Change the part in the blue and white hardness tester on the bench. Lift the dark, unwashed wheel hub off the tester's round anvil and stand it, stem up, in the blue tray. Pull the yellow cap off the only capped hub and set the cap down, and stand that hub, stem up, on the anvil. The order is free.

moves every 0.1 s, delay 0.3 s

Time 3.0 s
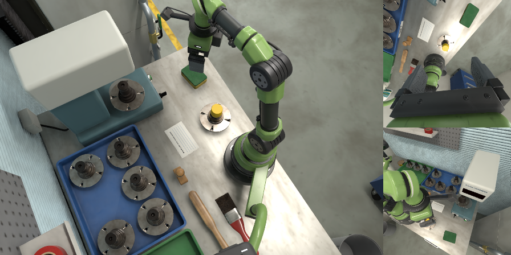C569 R510667372500600500526500596094

hold
R496504500500501503500
R488511499501502509500
R479520498502503515500
R471527497502504521500
R464533496503505524500
R460537495504506525500
R456540494505507525500
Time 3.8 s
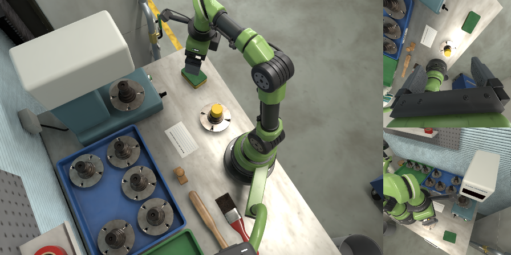C569 R506671372490599501528502596094

R453541493506508525472
R452541492507510523500
R451539492509512521500
R452537492511513517500
R453533492512514514500
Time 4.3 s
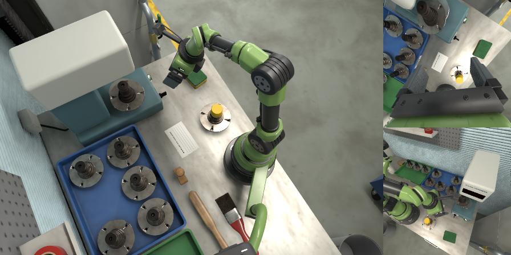C569 R489686369458590508534507594080

R459530493512514512500
R464525492510512511500
R468520493509509511500
R469518492509509512500
R469518491509510512500
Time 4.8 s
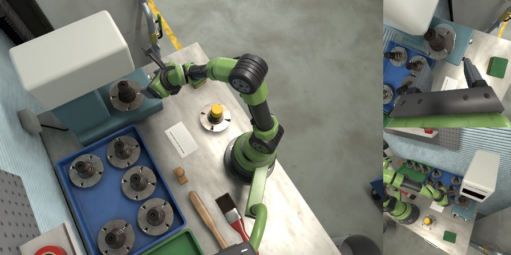C569 R470700366443577530550503587066

R471517491510511511500
R475515492510512509500
R483511494508509506500
hold
hold
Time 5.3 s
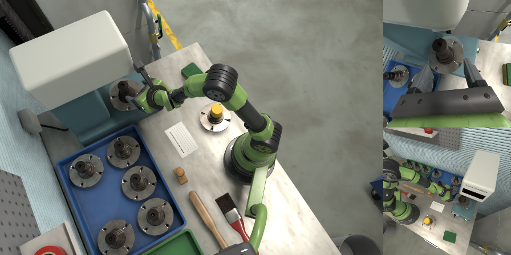C569 R458708363438561549563501578066

hold
hold
R490501509501502501503
R481502517502504502500
R474503524502504503495
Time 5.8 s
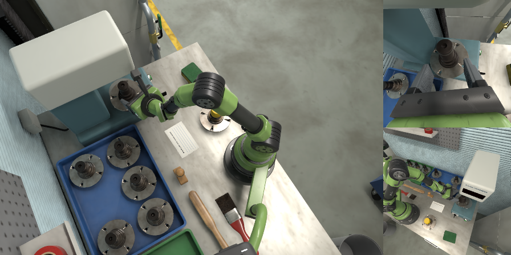C569 R455710362439557554566500575066

R475503524
R480502520501501501500
R486501514
R492500508
hold
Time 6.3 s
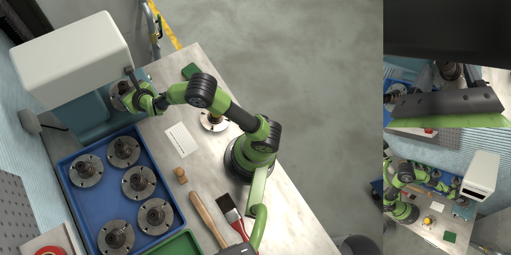C569 R448711369439555558569500572064

R498500501
R499500500500500500460
R500500500500500500460
R500500500500500500460
R500500500500500500465
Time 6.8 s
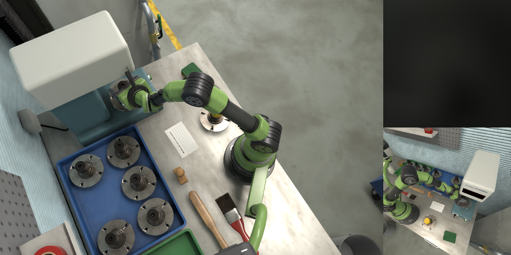C569 R445711371440554558569500572054

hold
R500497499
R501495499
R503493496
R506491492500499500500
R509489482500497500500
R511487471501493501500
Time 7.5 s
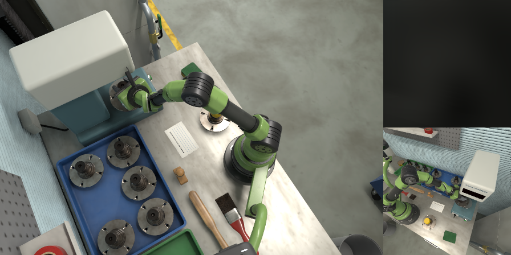C569 R445711371440555558570500572035

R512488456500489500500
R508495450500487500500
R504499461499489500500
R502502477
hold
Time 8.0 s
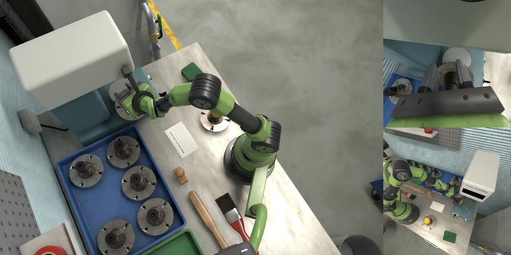C569 R449706361435554554564500577038

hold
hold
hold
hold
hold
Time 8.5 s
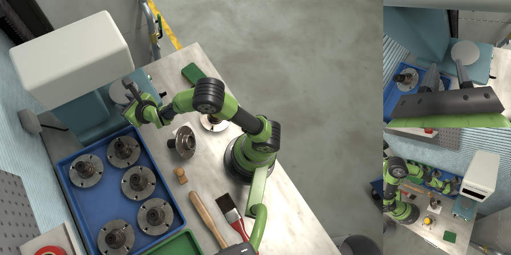C569 R449706354431554548557500582037

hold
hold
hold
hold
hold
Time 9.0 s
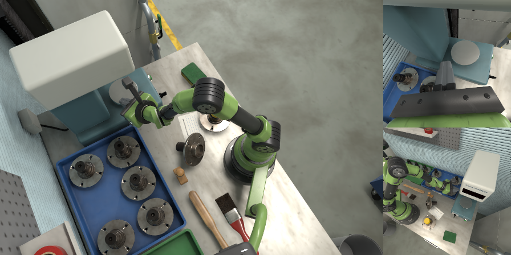C569 R450706354431554548557500582000

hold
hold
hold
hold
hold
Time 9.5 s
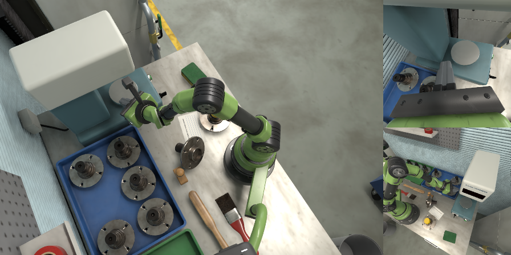C569 R450706354431554548557500582000

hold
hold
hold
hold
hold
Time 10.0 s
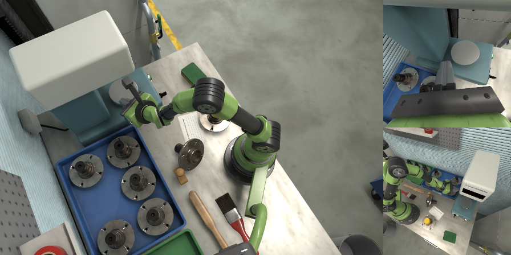C569 R450706354431554548557500582000

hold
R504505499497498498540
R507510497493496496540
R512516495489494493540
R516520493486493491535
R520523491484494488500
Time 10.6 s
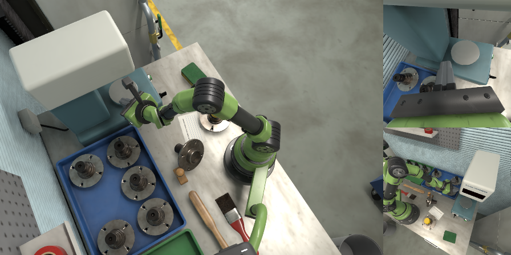C569 R450707353431555547557501582001

R522525488483496486500
R524527486484498483500
R526528485484499482500
R527529483484500481500
R528529482484500480500
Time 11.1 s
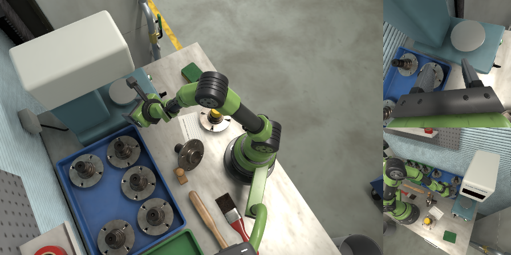C569 R456714351436571530551509586058

R529529481484500480500
R529528481484500480500
R530528481484500480500
R529527482484500480500
R529526482484500480500
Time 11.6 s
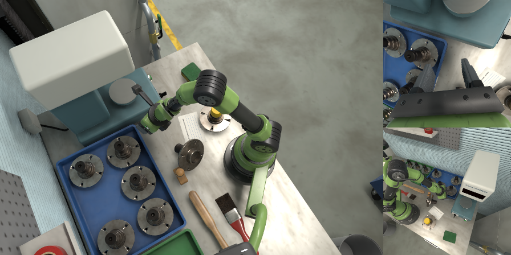C569 R467726344457589513553514583058

R528523483485500479500
R527521485486500478500
R525518487488499477500
R523515489491499476500
R521512491493498476500
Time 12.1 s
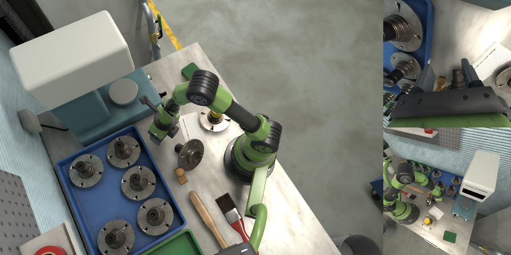C569 R478736337484598492558516580058

R518509494496498478500
R515506496498498480500
R509503498499499487500
R505502499
R502501499500500497500
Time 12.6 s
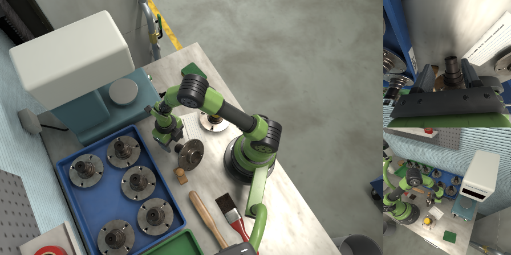C569 R487743333516597480560506580058

hold
hold
hold
R503511498500500500503
R506521495500501500500
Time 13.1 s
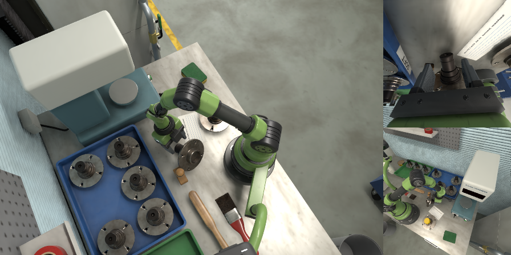C569 R490743332528594480560500580058

R509528493499501500496
R509529493
R508523494
R505516496
R503509498
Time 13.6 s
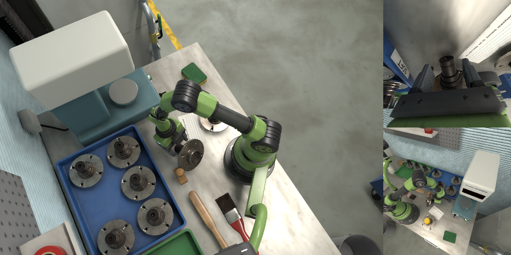C569 R491748331528594480560500580056

hold
hold
R500500500500500500460
R500500500500500500460
R500500500500500500460
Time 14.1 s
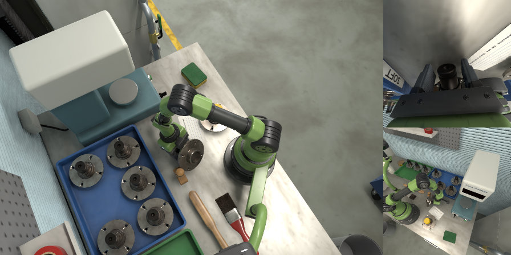C569 R493755329527594479560500580057

R500500500500500500490
R499499500501500501490
R498496502504499505490
R497491504507497510500
R494485506510495515500
R492480507511493518500
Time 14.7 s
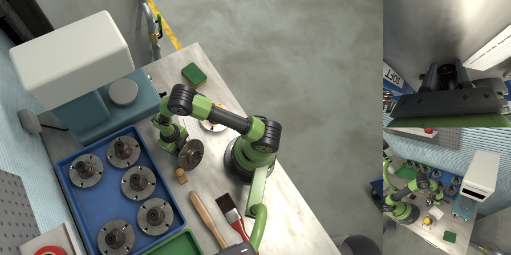C569 R493755329527594479560500580035

R490478507511492519500
R488473507510492520500
R487472506510491520500
R486474506510491521500
R486477506511492520500
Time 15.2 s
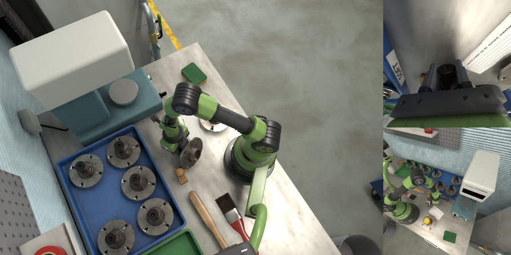C569 R491751332509599492555502584035

R486479507511493519500
R486481507511495518500
R487487508511495517500
R489486507511496516500
R490487506509497514500
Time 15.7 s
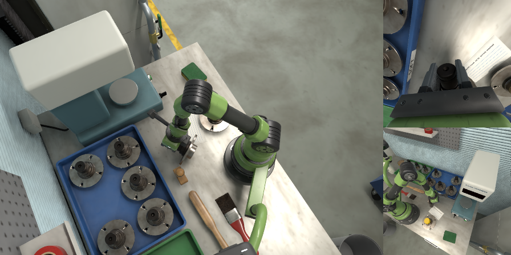C569 R485742334479597507544503590034

R491485505508498512500
R493485504506498510500
R495483503504499508500
R496481503503499507500
R498485502501500505500
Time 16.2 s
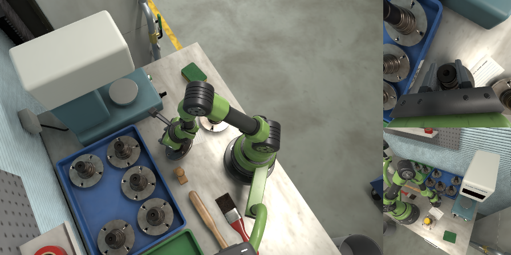C569 R480737337456588518539500592035

R499490501500500502500
hold
R501496499
hold
hold
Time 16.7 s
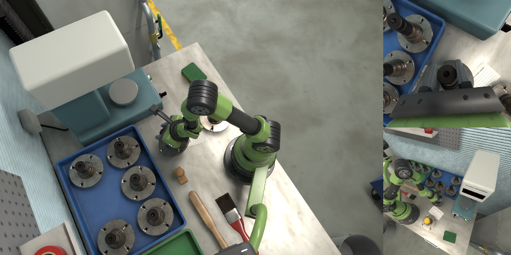C569 R478732338447582521538500593035

R495488494501498501500
R488479489501497504500
R479469482502494508500
R473463477503493511500
R467458471504491514500
R463457467504491515500
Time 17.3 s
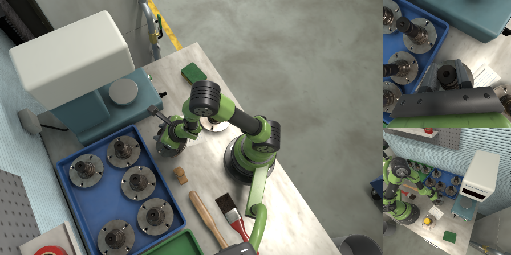C569 R476729336445581521536500593035

R458458462504490516500
R454462459504489516500
R451468455503489515500
R449475452503489514500
R449485449503489512500
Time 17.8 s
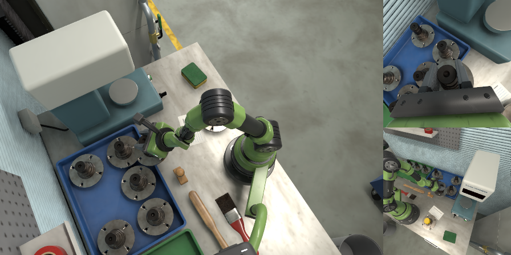C569 R460713322426565517523501597035

R450494447503489511500
R453504447502489507500
R456511447501489504500
R460519450500489502500
R464524453500489501500
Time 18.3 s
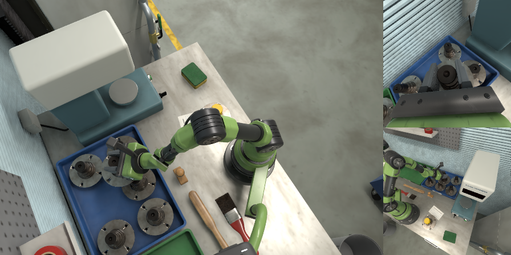C569 R442708304415552508510501600035

R470530460501491500500
R476532468501492500500
R485524479
hold
hold
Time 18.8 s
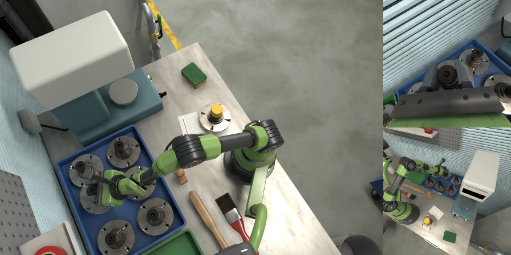C569 R426718285414550496496501600035

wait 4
R500497500500500501500
R499496500
hold
hold
hold
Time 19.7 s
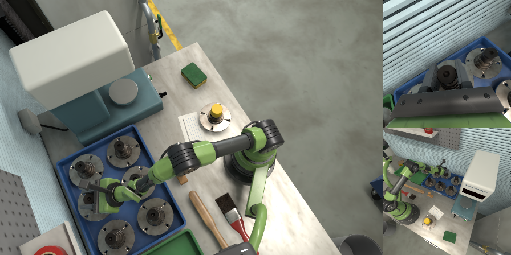C569 R424724281414550493493500600035

R500512500500500499500
R500526500500500498500
R500533501
R500529501500500498500
R500520500
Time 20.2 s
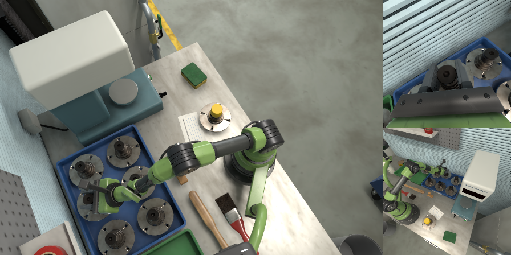C569 R423725281414550493492500600035

R501512500
R501505500
hold
R501499500
hold
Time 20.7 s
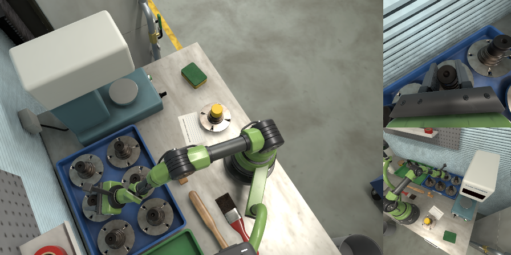C569 R423736281415552493492500600035

hold
R500502500500500499525
hold
hold
hold
R501499500
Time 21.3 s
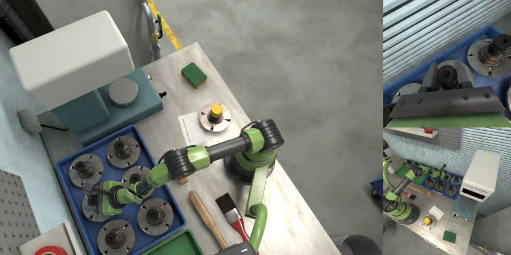C569 R423736281415552493492500600045

R502492500
R508485501501499498500
R517479502501496495500
R530476506502494492500
R542476513502493488500
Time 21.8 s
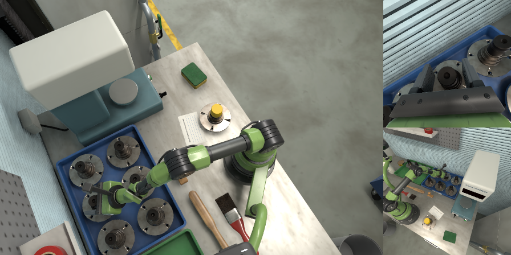C569 R423735281415553493492500600060

R553479522502495486500
R559484531503497484500
R563489538504499483500
R563495543504500483500
R563501547504502483490
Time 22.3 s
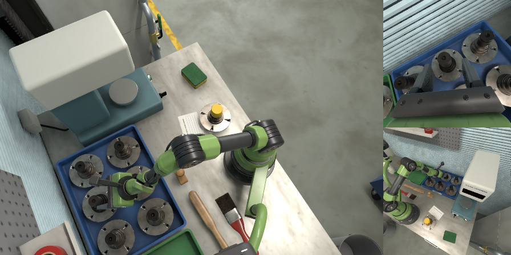C569 R437726285423563489485499599060

R561508550504504483500
R559514552504505483500
R556520554504506484500
R553525554503505484500
R550528555503505484500
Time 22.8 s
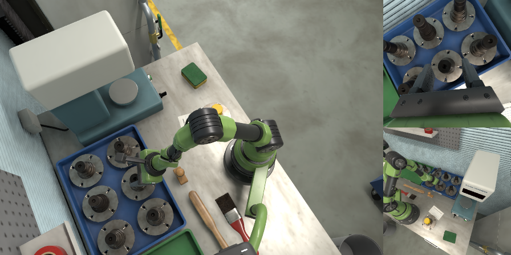C569 R461725303439579494486497599060

R548531555501505485500
R547532555500505485500
R545533554499505487500
R544533553498504488500
R541532549498504490500
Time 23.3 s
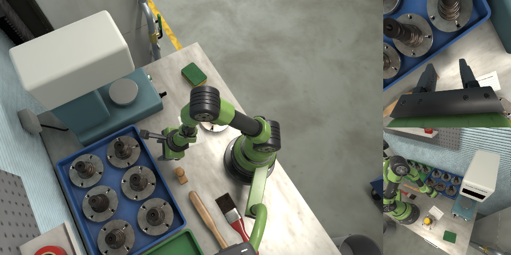C569 R481735325456590500491495600050

R538528544497503491500
R529522533498503493500
R518513520
R508506509500501498500
hold
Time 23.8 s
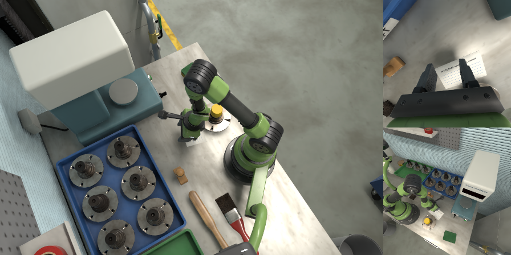C569 R498748346471596499496500600050

R501501501
hold
R500502501
R500509501
R500517500
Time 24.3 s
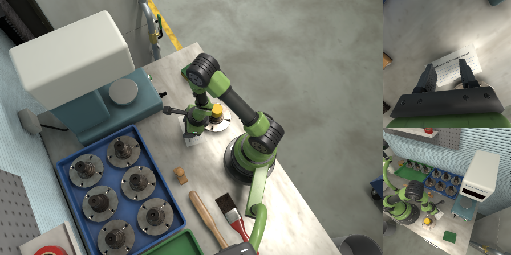C569 R500749349472596499497500600050

R500520500
R500518499
R497511497500497500500
R494506492500494500500
R488504485500489500500
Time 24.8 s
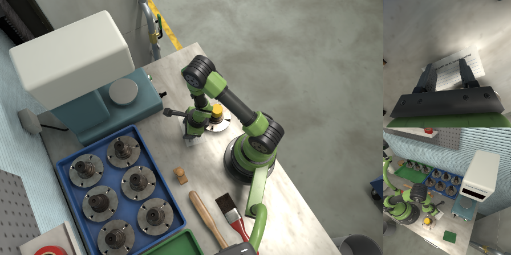C569 R499754349472596499497500600050

R483504478500485500500
R480504475500483500500
R481504474500483501500
R484504479500486501500
R488504485499490501500
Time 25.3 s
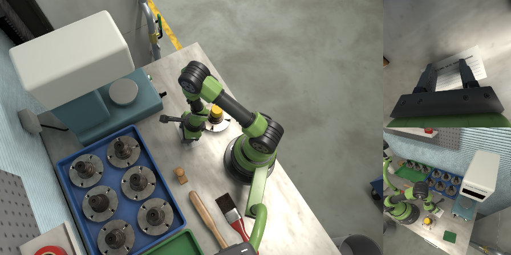C569 R496755344473596496485500599049

R493504492499494501500
hold
hold
hold
R499497499
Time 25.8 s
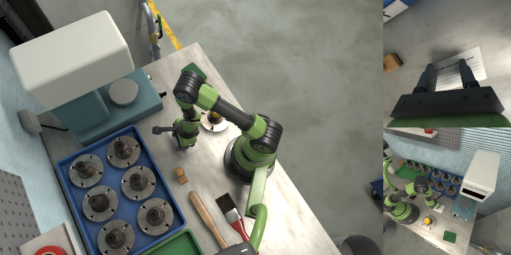C569 R491755338474596492470500595049

R499489499
R501478502499497501500
R505469505499494502520
R509464510499491503500
R513462513499488505500
R517462516498486507500
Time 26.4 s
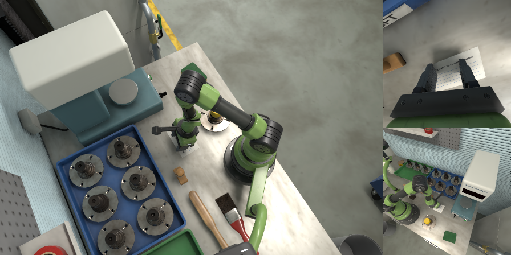C569 R491753337474596491469500595050

R522464519498484509500
R527466522497482510500
R532468524496480511500
R537471526495479510500
R541474527494478509500
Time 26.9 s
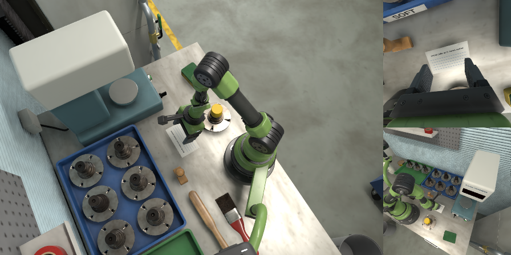C569 R496738342469594484454499589070

R545478528493477506500
R547483528492476504500
R546491527492476503500
R542498526492476502500
R535506523493478502500
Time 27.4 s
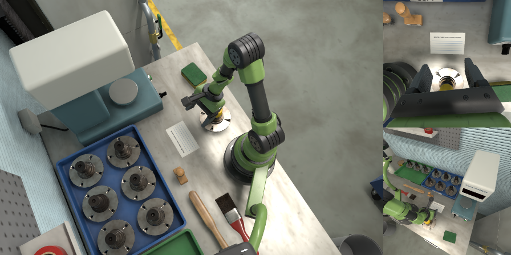C569 R510727353462587468431497572070

R527511519494481502500
R517511513
R509507507498493501500
hold
hold
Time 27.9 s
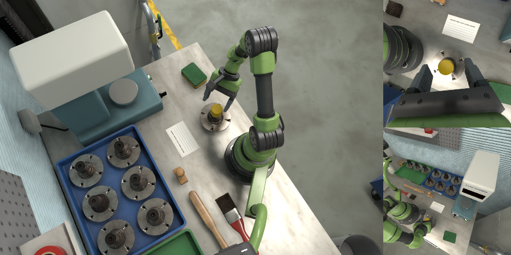C569 R526726364473581447411500546070

R500501500500500500500
hold
R498505497
R495512491
R493519486
R492522484
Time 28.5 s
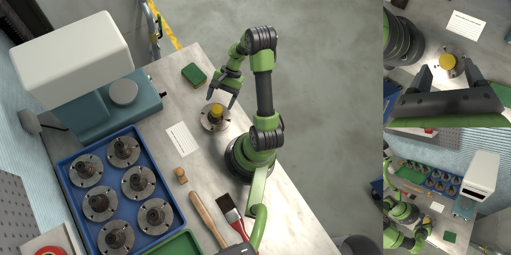C569 R527727365474580446410500543070

R494521486
R495516490
R497510493
hold
hold
